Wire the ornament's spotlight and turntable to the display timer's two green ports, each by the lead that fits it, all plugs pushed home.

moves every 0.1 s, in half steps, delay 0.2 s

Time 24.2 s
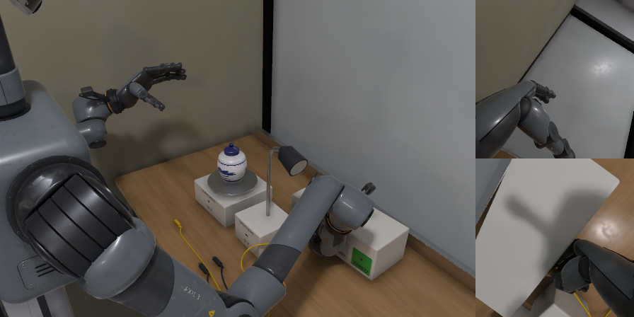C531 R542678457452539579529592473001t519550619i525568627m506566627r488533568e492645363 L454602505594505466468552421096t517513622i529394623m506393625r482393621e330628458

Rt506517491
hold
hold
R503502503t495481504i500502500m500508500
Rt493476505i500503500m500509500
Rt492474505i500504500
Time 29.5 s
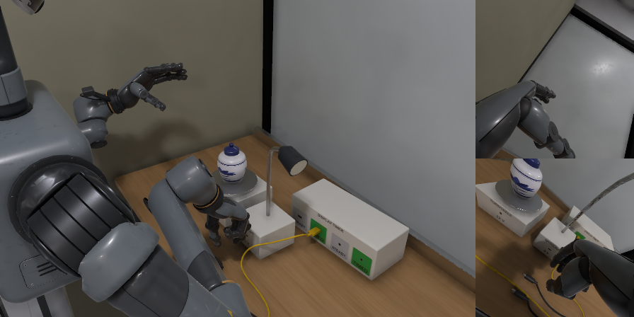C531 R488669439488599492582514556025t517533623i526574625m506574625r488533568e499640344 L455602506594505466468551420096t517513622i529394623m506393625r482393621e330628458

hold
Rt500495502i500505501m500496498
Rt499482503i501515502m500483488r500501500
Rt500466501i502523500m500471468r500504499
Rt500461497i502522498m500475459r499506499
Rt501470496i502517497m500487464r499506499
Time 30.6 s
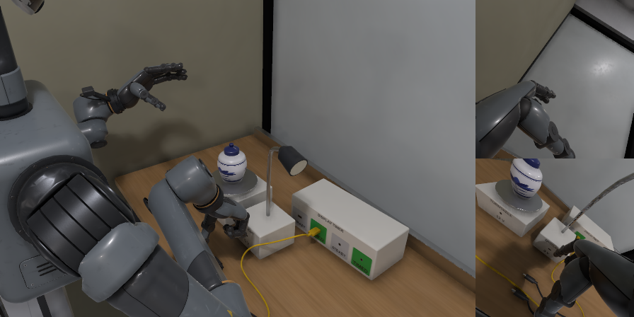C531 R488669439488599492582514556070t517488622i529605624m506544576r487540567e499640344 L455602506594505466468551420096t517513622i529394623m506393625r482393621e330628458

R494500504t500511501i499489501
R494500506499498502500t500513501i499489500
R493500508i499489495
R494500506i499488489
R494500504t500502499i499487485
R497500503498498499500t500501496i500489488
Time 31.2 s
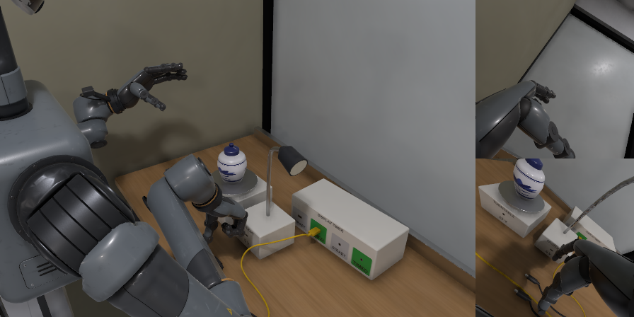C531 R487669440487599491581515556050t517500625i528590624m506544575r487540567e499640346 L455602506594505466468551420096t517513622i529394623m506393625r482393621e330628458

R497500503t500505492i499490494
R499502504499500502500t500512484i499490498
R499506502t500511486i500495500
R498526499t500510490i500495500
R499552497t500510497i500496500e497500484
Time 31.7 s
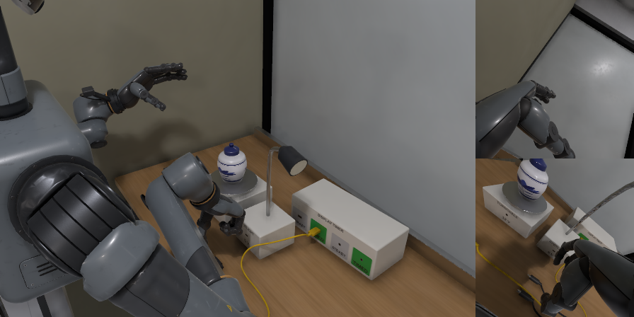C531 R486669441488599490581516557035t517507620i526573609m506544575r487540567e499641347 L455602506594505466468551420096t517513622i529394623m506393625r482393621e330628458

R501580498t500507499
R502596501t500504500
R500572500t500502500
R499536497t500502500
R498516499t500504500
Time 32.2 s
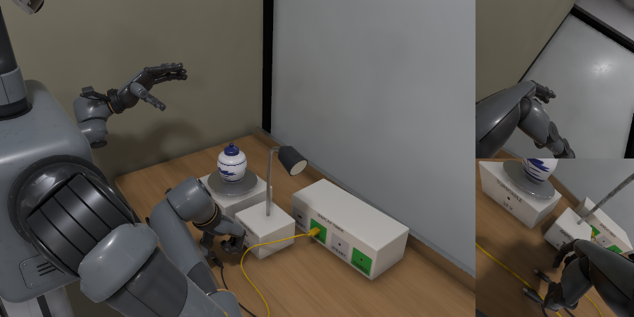C531 R486685442487599490581516557015t517523608i526565609m506544575r487540567e496642344 L455602505594505466468551420096t517513622i529394623m506393625r482393621e330628458

R499510502t500503499i500497499
R500506500t500502500i500501500
R500504500i500501500
hold
hold
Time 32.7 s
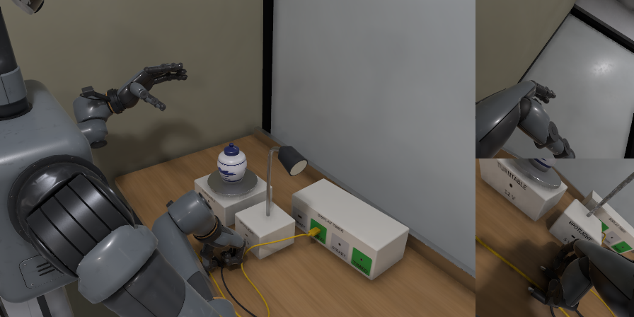C531 R486691442487599490581516557011t518527607i526564608m506544575r487540567e495643343 L455602506594505466468551420096t517513622i529394623m506393625r482393621e330628458

Rt500502500i500498501
Rt500505500i500496501
hold
Ri500495500
Ri500495500
Rt500501500i500495500
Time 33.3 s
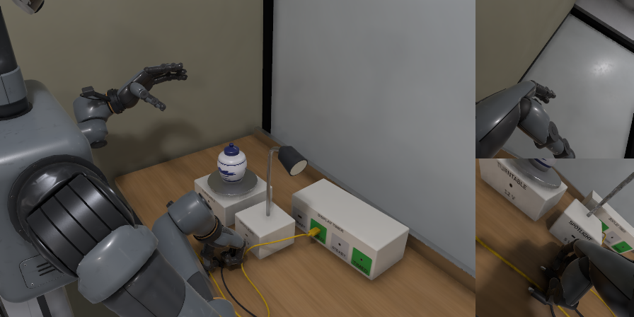C531 R486691442487599491581516557006t518530608i525562609m506544575r487540567e495643343 L455602506594505466468551420096t517513622i529394623m506393625r482393621e330628458

Rt500501500i500495500
Rt500497500i500495500
Rt500501499i500498499
Rt500505498i500497498m500500498r500500498
Ri500497498m500500497r500500497
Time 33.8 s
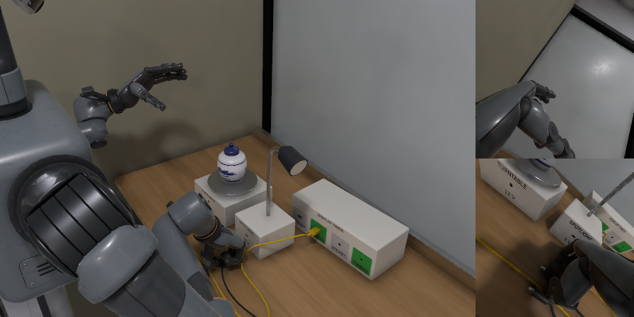C531 R486691442487599490581516557002t518531608i525555609m506544575r487540567e495643343 L455602506594505466468551420096t517513622i529394623m506393625r482393621e330628458

R500494500
R500490500t501504499m500500497r500500497
R500486500t501504499i500496498m500500497r500500497
R500482500m500500497
R500480500m500500497r500500497
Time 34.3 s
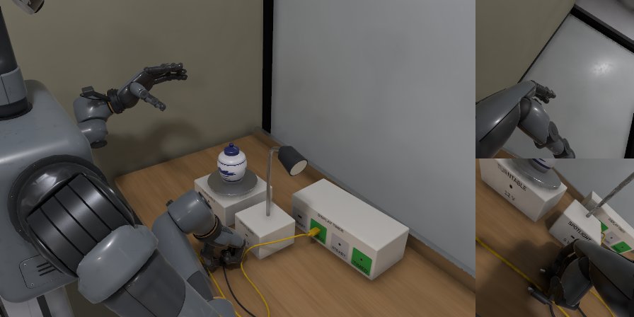C531 R486690442487599491581516557000t517533607i525555609m506544572r487540564e495643343 L455602506594505466468551420096t517513622i529394623m506393625r482393621e330628458

R500484500
R500490500m500500497r500501498e508494501
hold
hold
Rm500500499r500501499
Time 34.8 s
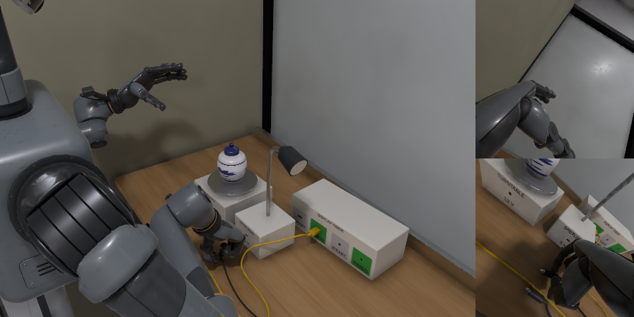C531 R486686442487599491581516557000t517533608i525555609m506544568r487540560e496642344 L455602506594505466468551420096t517513622i529394623m506393625r482393621e330628458

R500498500t501506498i499494497 L503500499t500498501i500502501m500503500r500503500
R500492500t502512494i499489493m500500501r500501500 L515502499501502498500t500492502i499508501m500508500r501508500
R500486500t504519490i499483488m500500501 L530502498501504496500t500489501i499511501m500512500r501512500
R503482499504502501500t504520489i498482486m500500499r500500499 L540506501501510490500t500490501i499511500m500512500r501512500
R508480494509508505500t505520489i499481486r500501498 L545512505504516482500t500488500i499511500m500512500r501512500
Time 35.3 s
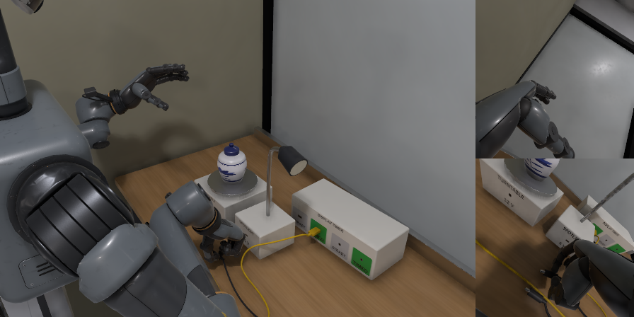C531 R486685442487599491581516557000t516534607i525555609m506544566r487542558e496642344 L456603505594505465468552421096t517510623i529397624m506396625r482396621e331629459

R516474484512514508500m500501498 L554516510508520477500t500488500i499511500m500512500r501512500
R523466476514516513500 L563518513511520474500t500495500i500503500m500501500r501506500
R536464470518520517500 L571520516515520475500t500484500i499509500m500504500r500504500
R548464466517522519500 L578524519520520479500t500497500i500503500m500503500r500502500
R554466466514524522500 L584528521525518481500t500490500i500507500
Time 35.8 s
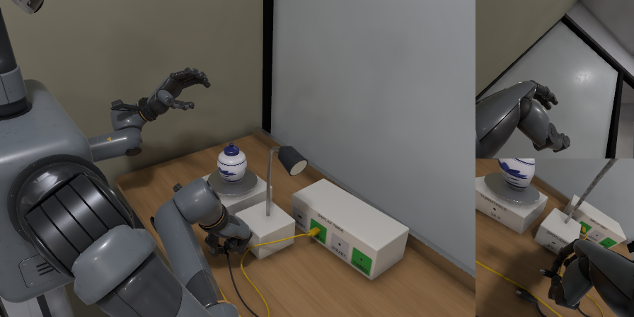C531 R489677438478598503585517549000t516535607i525555610m506545564r486543557e495641337 L472606507586489449467564431064t517493624i527413625m506412625r484415621e347639471

R559470470513526524500e496480450 L588532520529514484500t500504500i500499500
R565476472511526523500e500480458 L590532514532510494500
R567480472507524523500 L590530508534506499500
R569484473504526525500 L585528506536502506500
R567490477504526525500 L577528503536500512500
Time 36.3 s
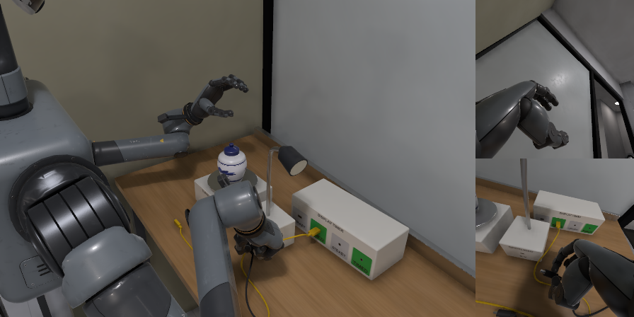C531 R503669431464591521590528533000t516535607i525555610m506545564r486543557e493636322 L493614510576491435469582452054t517488624i527418625m506416625r484416621e375641489

R564496480500526523500 L570526501535498514500
R563498484498526523500 L563526496532498517500
R561500487498528525500 L558528492531498521500
R561502489496528524500 L556528490531496521500
R556508490493526521500 L553524489530496523500
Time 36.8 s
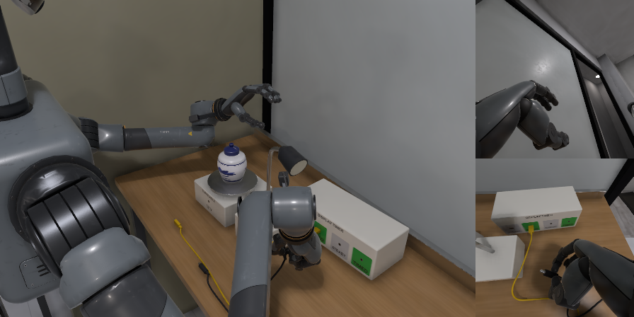C531 R523667424449578536585551509000t516535607i525555610m506545564r486543557e494635319 L516623510574523436458590484057t517490624i527417625m506416625r484416621e394633499

R553510493493526521500 L549520487528496524500
R553512495493528521500 L545518486527496526500
R550512496491528520500i499480484m500500499 L544520483527496526500
R547512497489528519500 L543520481527498526500
R543514498489528519500 L541520478524498527500
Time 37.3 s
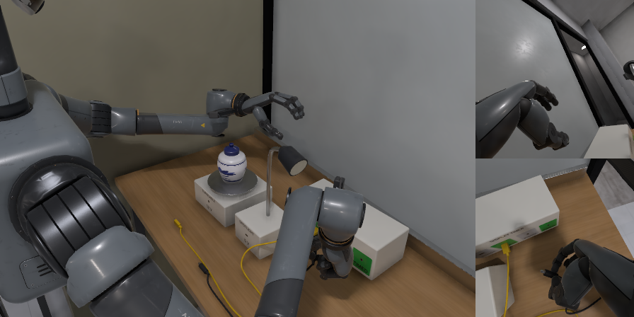C531 R538669422444569546571568485000t516535607i525555610m506545564r486543557e498635326 L530631506566555449439579507057t517490624i527417625m506416625r484416621e403624505

R540516501488530517500 L539518478524498527500
R537518504488530517500 L536520474524498527500
R532520505486528516500 L535520472524498529500
R528520503487528514500 L536520470524498529500
R526520505487528513500 L536520470522498529500
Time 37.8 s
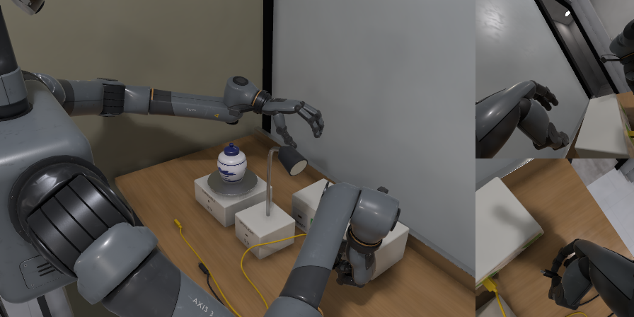C531 R549673423445564554552577462000t516535607i525555610m506545563r486543557e503634336 L540637501551578465423560521057t517490624i527417625m506416625r484416621e413610510

R521520505487524513500 L533520467521498531500
R515518505490520509500 L531522464521500531500
R509516503492516506500 L533524461521500531500
R506512502494512504500 L531524458521500531500e573460455
R503508503497508503500 L530524455519500530500
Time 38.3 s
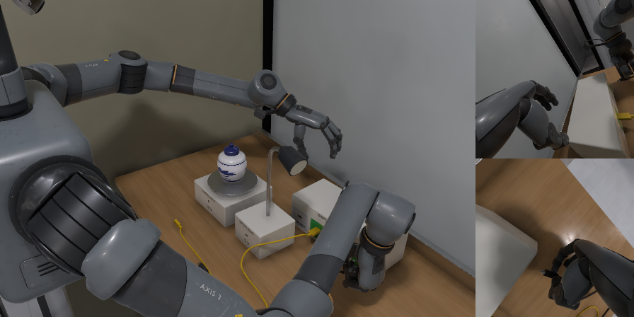C531 R555678424450563559531577443000t516535607i525555610m506545563r486543557e506633345 L549644493527595484410530530057t517490624i527417625m506416625r484416621e429593507

R502504501497504501500 L532534452514500522500
L533538448509500511500
R500500500 L526538450504500506500
L519532458
L512528472
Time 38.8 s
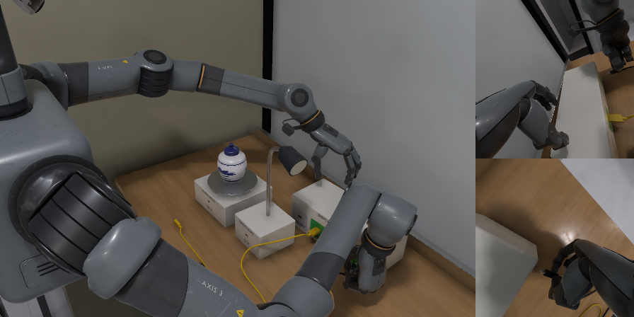C531 R557680425453564560525575439000t516535607i525555610m506545563r486543557e507633347 L557654479504600499406504532057t517490624i527417625m506416625r484416621e448589493

L505528485
L503526492
L501524498
L500518500
L498512499
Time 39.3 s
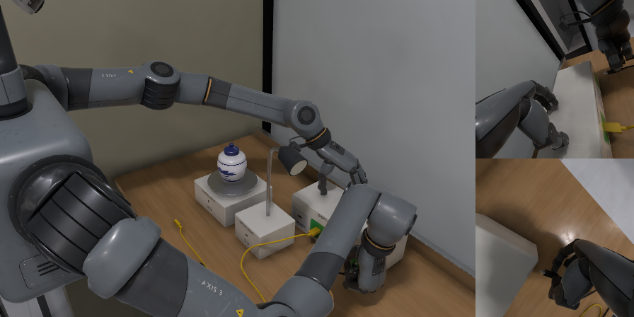C531 R557681425453564560525575439000t516535607i525555610m506545563r486543557e507633347 L560662473503600499405504532057t517490624i527417625m506416625r484416621e452593486

L496514499
L494516498
R502502501499500502500
Rt507520490 L498516499t501501500
R501500503 Lt502501500
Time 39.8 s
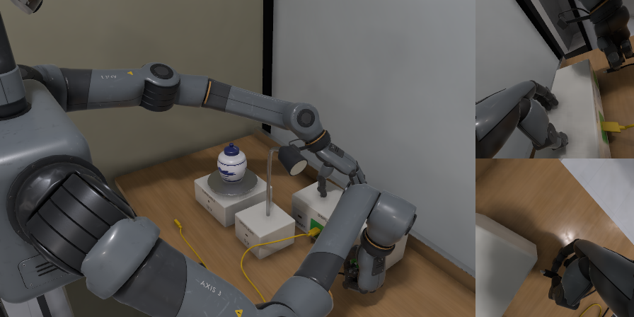C531 R556680424453564560525575439000t516535607i525555610m506545563r486543557e507633347 L559663473503600499405503532056t516489624i527417625m506416625r484416621e452594486

Lt502501500
hold
hold
Lt503502500
R504502501
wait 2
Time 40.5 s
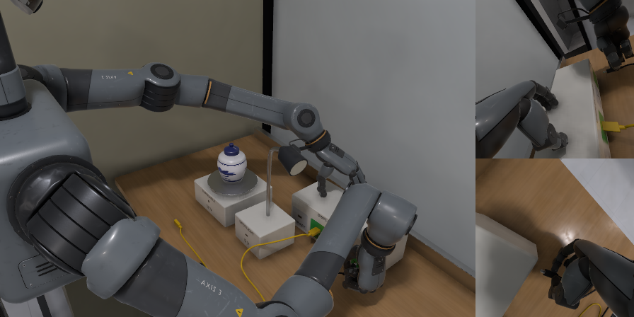C531 R556680425452564560524575439000t516535608i525555610m506545563r486543557e507633348 L559663473503600499405503532056t516490623i527417625m506416625r484416621e452594485

Lt503502501
hold
R502502505500504500500
R508506513499510502500
R511506518499510502500
R512506519499508502500 Lt504502501
R512504515
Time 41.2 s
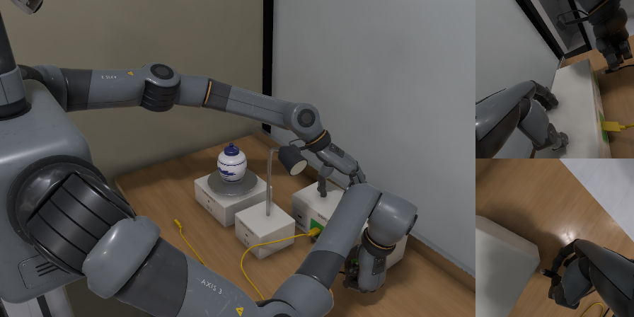C531 R557681426454564562522575438000t516535608i525555610m506545563r486543557e507632349 L559663473503600499405503532056t516490623i527417625m506416625r484416621e452594485

R510502508 L497516497
R509502505 Lt503503500
R507500505i499479483
R505500504
hold
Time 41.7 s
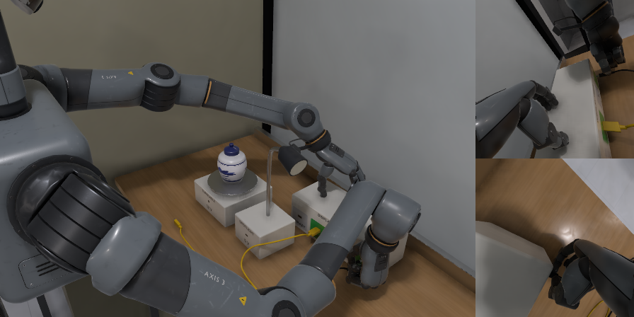C531 R560682429456564563519575437000t516535608i525555610m506545563r486543557e508631353 L559662473503600499405503532056t517490624i527417625m506416625r484416621e452594485

R505500504500502500500
R505500504501502498500
R509500505501502498500
R514500507
R515500512 Lt504502500
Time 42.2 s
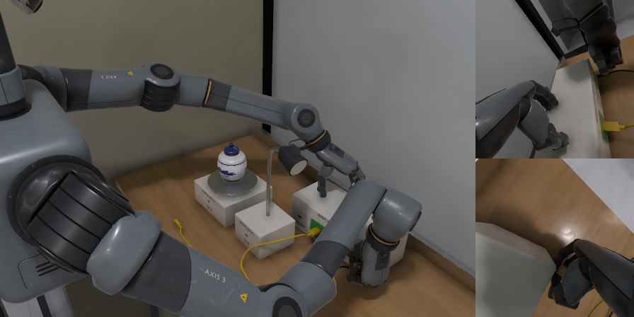C531 R561682430456564563519575437000t516535608i525555610m506545563r486543557e508631354 L559663473503600499405503532057t517490624i527417625m506416625r484416621e452594485

R517500512
R517498512
R515498512
R512498508 Lt502501501
R507498505
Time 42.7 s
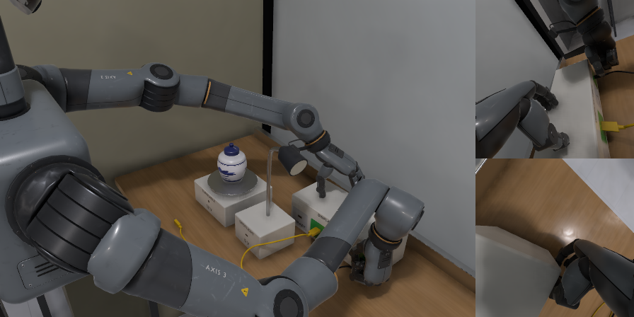C531 R563682431457564564518575437000t515535608i525555610m506545563r486543557e509630357 L559663473503600499405503532058t518491623i527417625m506416625r484416621e452595485

R503500503 Lt501501501
R502500501 Lt500500501
R500500500
Lt499499500
hold
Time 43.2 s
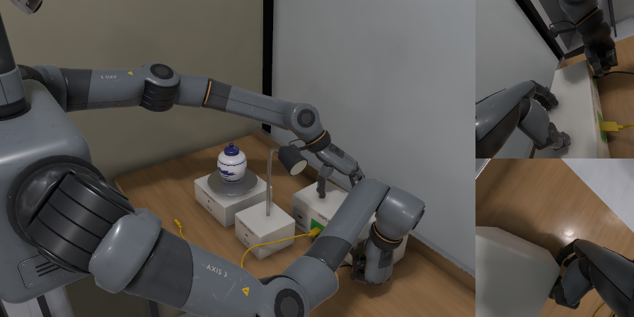C531 R563682431457564564519575437000t515535608i525555610m506545563r486543557e509630357 L559663473503600499405503532059t519492624i527417625m506416625r484416621e452594486

Lt498499499
Lt498498499
Rt504510496i499488492
Rt499500500i500499500 Lt498498500
Rt500499500i500501500 Lt498497500
Rt500498500i500502500
R501502503t500498499i500502499 Lt498497500
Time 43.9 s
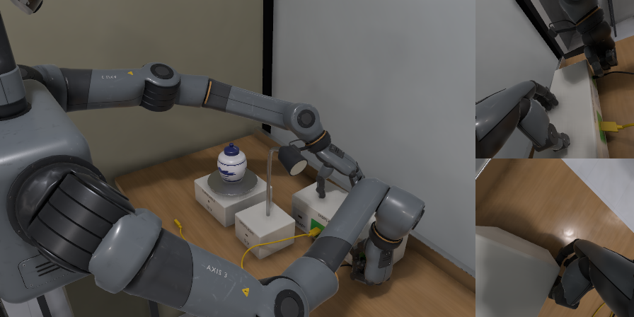C531 R563682431457564564519575437000t516535608i525555610m506545563r486543557e509630356 L559663472503600499405503532059t518492623i527417625m506416625r484416621e452594485

Rt500497500i500503500 Lt498496501
Rt501492500i501510499m500499504r500499504
Ri501510499m500498507r500499505
Rt501495500i501507499m500499508r500499505 Lt498496500
Rm500500507r500499505
Rt501500500m500500505r500499504 Lt497496500
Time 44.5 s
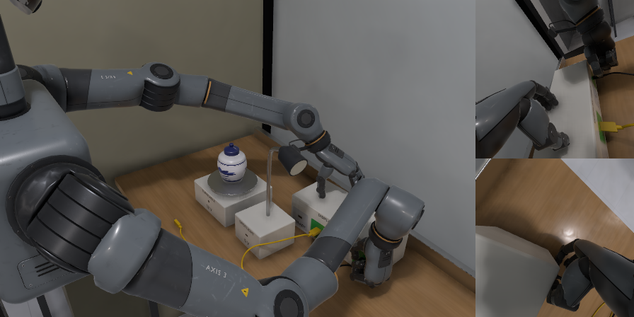C531 R563681431457564564519575437010t516527608i526564609m506544567r487542560e509630356 L559663472503600499405503532058t517491624i527417625m506416625r484416621e452594485

Rm500500503r500499504
Lt497495500
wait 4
R504504501m500500501
hold
hold
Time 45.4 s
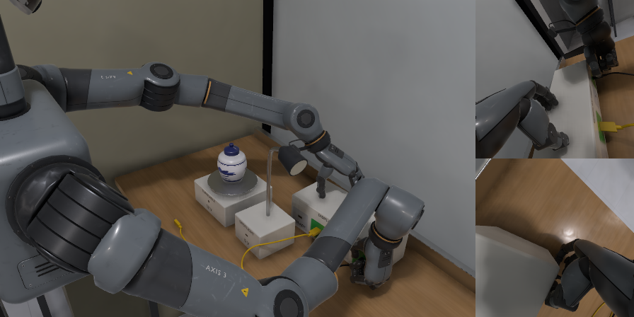C531 R563681431457564564519575437013t517526608i526567609m506544574r487541566e509630356 L559663472502600499405503532058t517491624i527417625m506416625r484416621e452594486

Lt498494499
hold
L501514504
R505498498 L501506504
R507492492 L502494505
R510486484 L503476510
R510478478e508490482 L499458516t501502501
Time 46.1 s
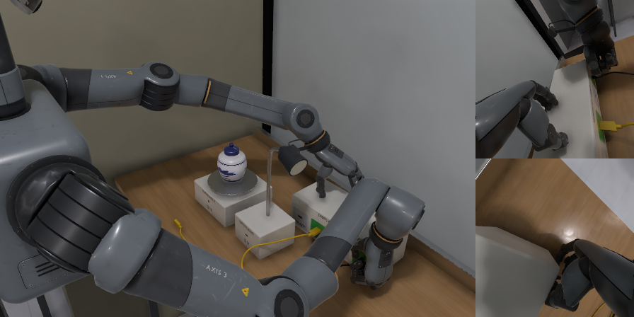C531 R563681431457564564519575437013t517526608i526567609m506544575r487541566e509630356 L559663472502600499405503532055t516488623i527417625m506416625r484416621e452594486

R505476480501494496500 L489456526t502504501
R498476489505490493500 L481462536
R491472489508484490500 L473464548497500497500t501503500
R486466487509478486500 L467462552493500491500
R475462487512476483500 L466464550488500481500t500501500
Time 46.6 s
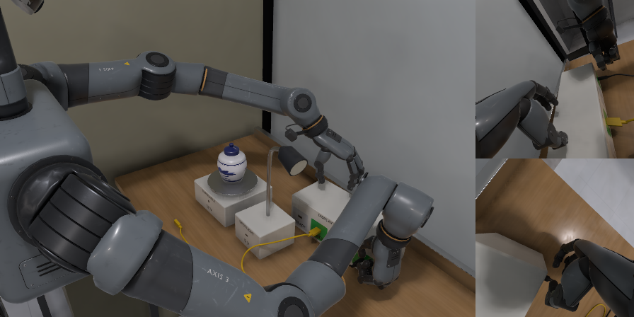C531 R565676427456564563523576439013t517526608i526567609m506544575r487541566e510628351 L557654478504600499405504532056t517489624i527417625m506416625r484416621e449589491

R467458486514474479500 L467468546484500473500
R460462488512472479500 L467472541481500470500
R458466492512474479500 L466474537479500469500
R456470498512474477500 L466478537479502469500
R451472500512474477500 L467478535479502469500
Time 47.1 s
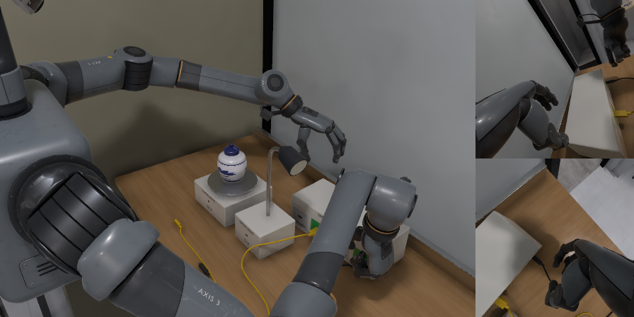C531 R557666423454566559549575455013t517526608i526567609m506544575r487541566e506631338 L549644491523596487408526530057t517490624i527417625m506416625r484416621e431591506

R447474505512476477500 L464480530477500469500
R446476509511476474500 L462480529476500471500
R443480512509476474500 L463480527476502471500
R442484516509478474500 L464480526474502470500
R438488519510478472500e482502473 L462482523474502472500
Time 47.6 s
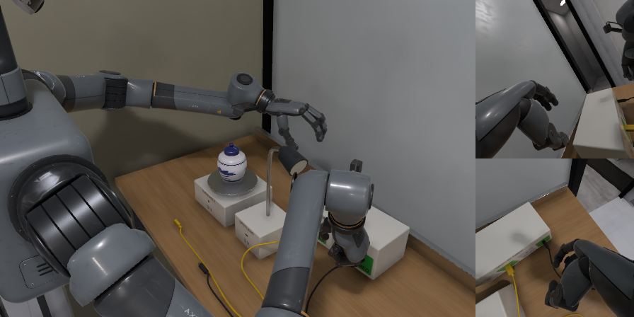C531 R544658424457571555575563478013t517526608i526567609m506544575r487541566e500633327 L540637500548582468420556523057t517490624i527417625m506416625r484416621e413608511

R435488522508478471500 L461482520474502472500
R433492528506480470500 L457482519474502472500
R429498533504480470500 L456482518473502474500
R428502537504482470500 L454482518472502476500
R427504538502482469500 L454480516471504475500
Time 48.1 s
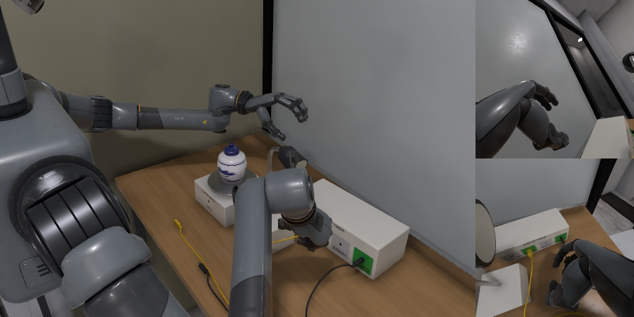C531 R527654430467579552592540499013t517526608i526567609m506544575r487541566e495634321 L530630506566556451439579508057t517490624i527417625m506416625r484416621e403622506

R424508542502482469500 L452478511471504475500
R424512543500482468500 L448478510469502479500
R422518547498482468500e501520545 L442478508467502480500
R418520552496484469500e503520560 L437476506466504482500
R413524555492484468500e496526573 L432476502465502484500
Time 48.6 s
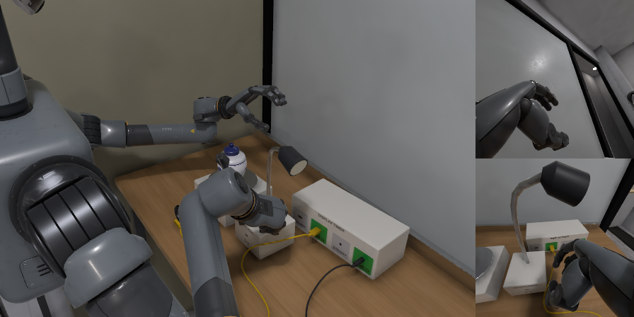C531 R509656440481585549598513514013t517526608i526567609m506544575r487541566e493639326 L518624510574528439456589488057t517490624i527417625m506416625r484416621e395632500

R413526557492484468500e491526581 L427474498464500488500
R416530553490484469500e488522585 L420472492464498494500
R417532552487484470500e483516587 L413468487465494498500
R415534551486486472500e475514591 L408468483466490505500
R413538550486486474500e467512590 L407468481468488512500
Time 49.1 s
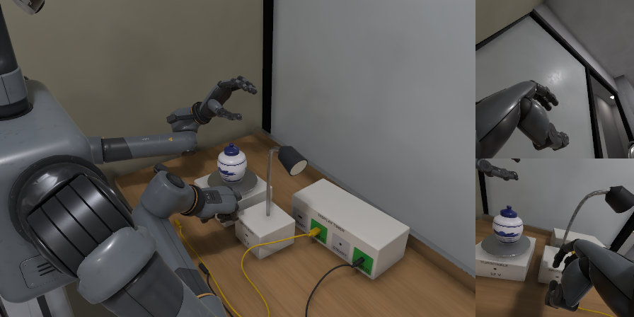C531 R484664456504592540593482531013t517526608i526567609m506544575r487541566e492646347 L497615511576495435468584456057t517490624i527417625m506416625r484416621e378640491

R418538548483486477500e462508584 L411470482473484516500
R427536540484488480500e459502575 L419472483478482520500
R441532530487490483500e464500555 L426476481483480524500
R457528521489492488500e471500541 L432480483488480523500
R473524512493496495500 L443484487492480523500
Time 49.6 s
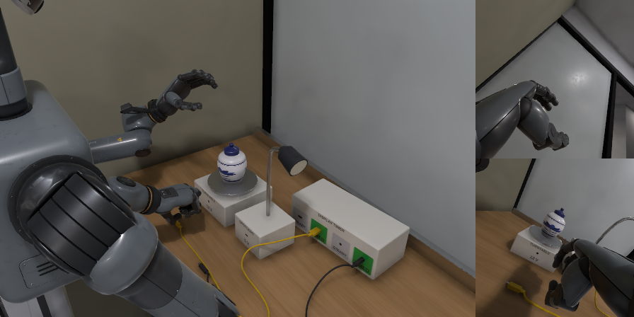C531 R462674469523593527582466547013t517526608i526567609m506544575r487541566e483648371 L472606507586490449467564431057t517490624i527417625m506416625r484416621e349639474

R485520507 L454488493495482520500
R494512504 L463492498498488512500
L470496502498496506500
R500500500 L482500502
L496500501500500500500
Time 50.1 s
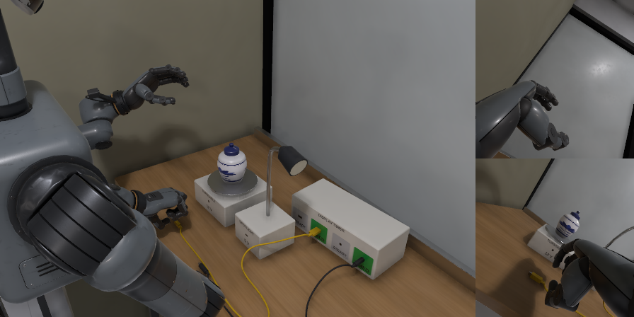C531 R455680473527593523578464551013t517526608i526567609m506544575r487541566e478649377 L457603505594504465468552421057t517490624i527417625m506416625r484416621e331630459

hold
hold
hold
hold
R498498499
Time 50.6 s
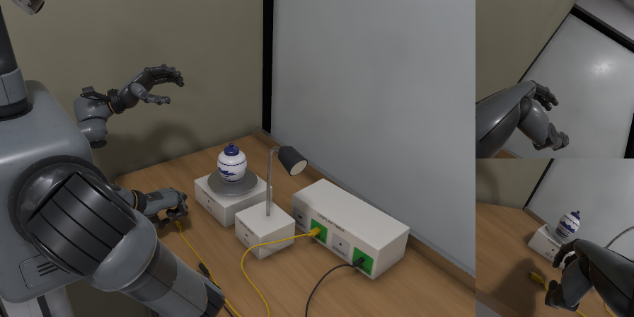C531 R455680473527593523578465551013t517526608i526567609m506544575r487541566e478649377 L455603505594505466468551420057t517490624i527417625m506416625r484416621e329628458

R499496497
hold
R500500500
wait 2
Rt502513504i499494502m500498503r500495499
Rt501514503i500497502m500503508
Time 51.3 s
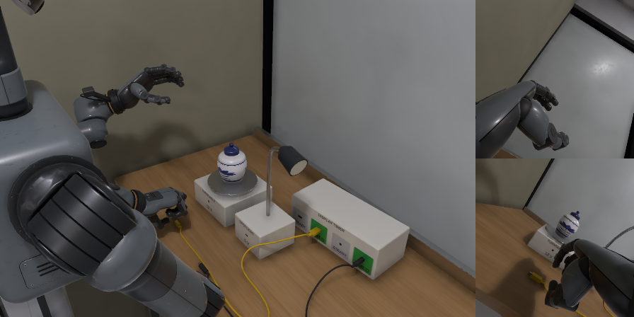C531 R455679473527593523578465551013t517526608i526567609m506544575r487541566e478649377 L455603505594505466468551420057t517490624i527417625m506416625r484416621e329628458

Rt502517501i500498503m500503508r500495499
Rt503519497i500503503m500504508r500496501
Rt503519496i500503503m500504508r500497502
Rt503517496i500503503m500505508
Rt501510499i500503503m500506508
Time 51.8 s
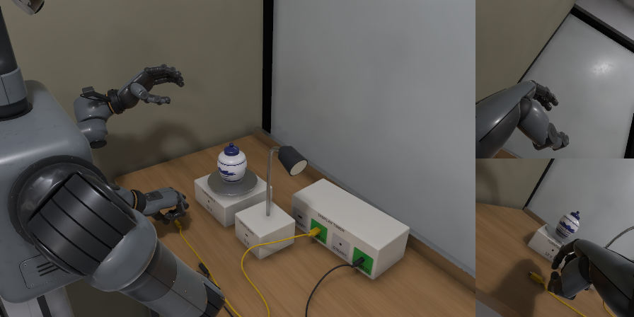C531 R455679473527593523578465551000t520547610i525565613m506546585r487534566e478649377 L455603505594505466468551420057t517490624i527417625m506416625r484416621e329628458

Rt501505501i500503503m500506508
Rt500502502i500502503m500507507
Rt500501502i500502502m500507507
Rt500500502i500503502m500508507
Rt500499502i500503502m500509507
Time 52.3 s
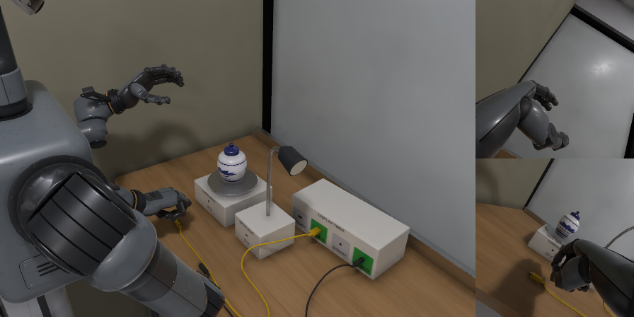C531 R455679473527593523578465551000t522558610i526571618m506554596r488533568e478649377 L455603505594505466468551420057t517490624i527417625m506416625r484416621e329628458

Rt500499502i500503502m500509506
Ri500503502m500508505
Rt499498503i500503502m500505505
Rt498496504i500504502m500503504
Rt499496504i500504502m500502504
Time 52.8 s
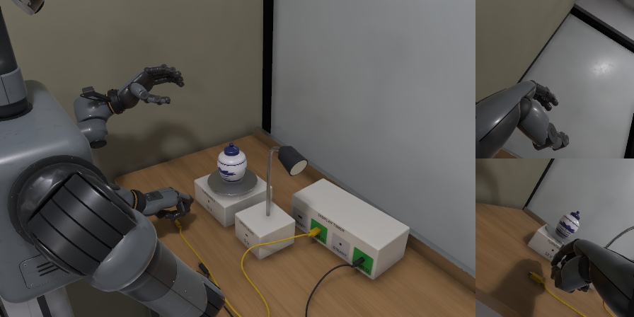C531 R455679473527593523578465551000t521557613i526575621m506568607r488533568e478649377 L455603505594505465468551420057t517490624i527417625m506416625r484416621e329628458

Ri500504501m500503504
Ri500504502m500503504
Ri500504501m500503504
Ri500504501m500503503
Rm500503503
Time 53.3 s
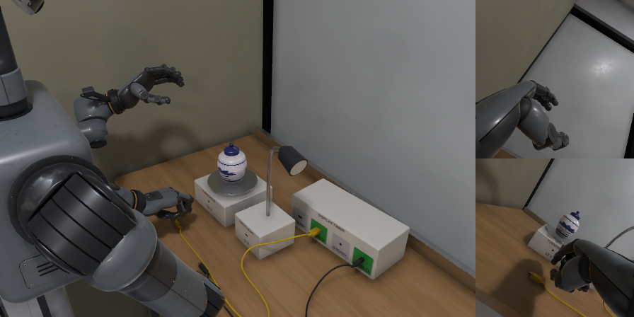C531 R455679473527593523578465551007t520553618i527582624m506572614r488533568e478649377 L455603505594505465468551420057t517490624i527417625m506416625r484416621e329628458

Rm500503503
Rm500503503
Rm500503503
Rm500503503
Rm500503503
Rm500504503
R495506502500498500500m500504503
R489514507m500504502
R489522509500498500500
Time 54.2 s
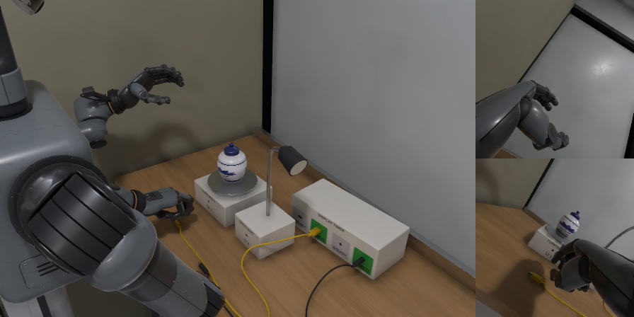C531 R455679473527593523578465551013t520553618i527585625m506581622r488533568e478649377 L455603505594505466468551420057t517490624i527417625m506416625r484416621e329628458

R492532506500496500500
R495532502
R500526500
R500518500
R500512500
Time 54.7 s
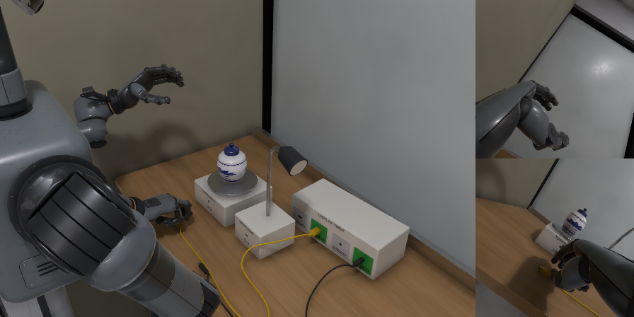C531 R453686475527593524577464553015t520553618i527585625m506585624r488533568e476649378 L455603505594505466468551420057t517490624i527417625m506416625r484416621e329628458

R500506500
R500506500
hold
hold
Ri500497500m500498500
